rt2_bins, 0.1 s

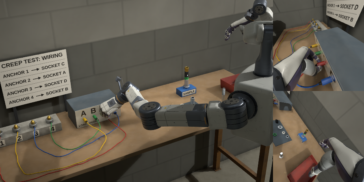R 368 -459 359, 0 0 -100, 100 0 0, 96, tips 15 -12 123, 21 106 124, 4 106 125, -13 107 122, -28 104 102. L 797 186 56, 46 -20 -87, -41 -91 0, 1, tips 12 -36 124, 16 -60 124, 7 -44 63, -10 -43 56, -22 -42 51. Base. Camera -396 1374 1022, 57 -69 -45, -79 -62 -4

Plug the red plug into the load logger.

0 128 128 128 128 128 128 0 128 128 128 128 128 128 128 128 128 128 128 128 128 128 128 128 128 128 128 128 128 255 128 128 128 128 128 128 128 128 128 128 128 128 128 128 128 128 128 128
